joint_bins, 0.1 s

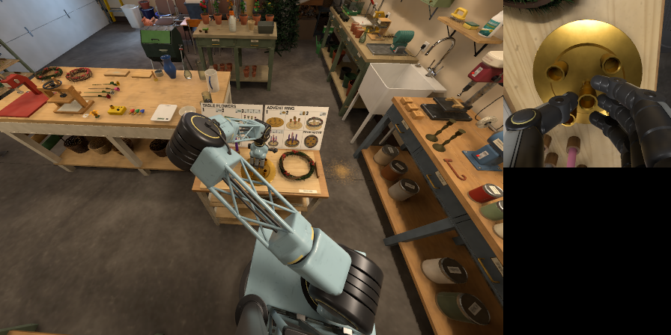R joints -69 66 -56 104 71 53 160, 626 324 105, 0 0 -100, -100 3 0, 24, tips 0 -24 176, 30 13 176, 0 23 179, -30 15 176. Torso joints 705. Camera 10 220 965, 55 13 -83, 23 -97 0

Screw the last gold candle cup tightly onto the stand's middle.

128 127 128 129 127 127 124 41 128 128 128 128 128 128 128 128 128 128 128 128 128
